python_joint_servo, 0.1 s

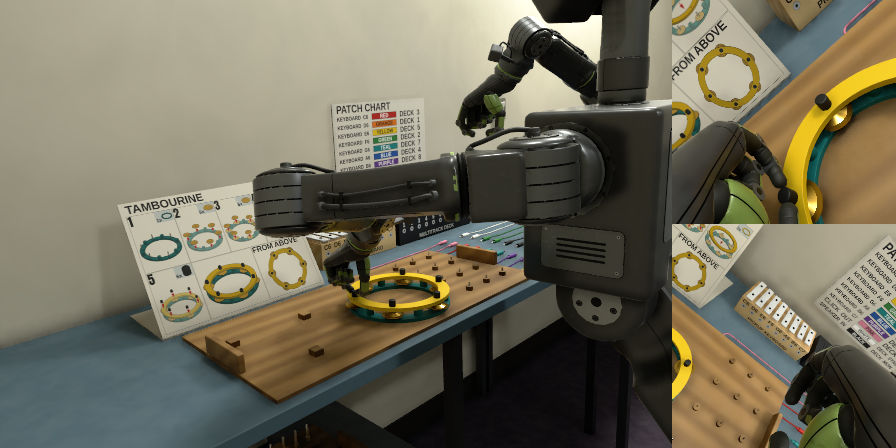R joints 115 57 -69 128 91 -103 70, 368 -200 344, -1 -1 -100, 100 0 -1, 14, tips 17 26 106, 17 68 108, 7 44 74, -10 40 66, -21 39 60. L joints 87 36 -104 111 43 -65 80, 499 92 43, 0 0 -100, -99 15 0, 7, tips 18 -30 107, 18 -60 108, 7 -45 63, -10 -43 56, -22 -42 51. Torso joints 396. Base. Camera -251 824 439, 71 -66 -22, -69 -72 -7
right.servo_j([2.002, 0.991, -1.203, 2.236, 1.594, -1.800, 1.218])
right.gripper.move(0.014)
right.move_thumb(0.017, 0.026, 0.106)
right.move_index(0.017, 0.068, 0.108)
right.move_middle(0.007, 0.044, 0.074)
right.move_ring(-0.010, 0.040, 0.066)
right.move_little(-0.021, 0.039, 0.060)
left.servo_j([1.512, 0.636, -1.820, 1.932, 0.759, -1.137, 1.403])
left.gripper.move(0.007)
left.move_thumb(0.018, -0.030, 0.107)
left.move_index(0.018, -0.060, 0.108)
left.move_middle(0.007, -0.045, 0.063)
left.move_ring(-0.010, -0.043, 0.056)
left.move_little(-0.022, -0.042, 0.051)
torso.move(0.396)
base.move(0.000, 0.000, 0.000)

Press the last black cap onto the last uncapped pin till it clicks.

right.move_little(-0.021, 0.039, 0.059)
left.servo_j([1.513, 0.636, -1.820, 1.934, 0.761, -1.138, 1.403])
left.gripper.move(0.031)
left.move_thumb(0.016, -0.013, 0.110)
left.move_index(0.015, -0.082, 0.110)
left.move_middle(0.007, -0.043, 0.070)
left.move_ring(-0.010, -0.041, 0.062)
left.move_little(-0.021, -0.039, 0.054)
